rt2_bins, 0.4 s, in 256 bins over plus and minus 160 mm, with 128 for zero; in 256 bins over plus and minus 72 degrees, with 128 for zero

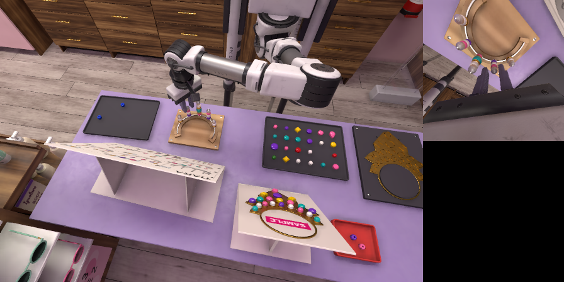R 499 -264 85, 0 0 -100, 80 -60 0, 22. Base. Camera 975 -77 714, -48 -10 -87, -19 98 -1

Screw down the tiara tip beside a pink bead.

0 128 128 128 128 128 131 254 128 128 128
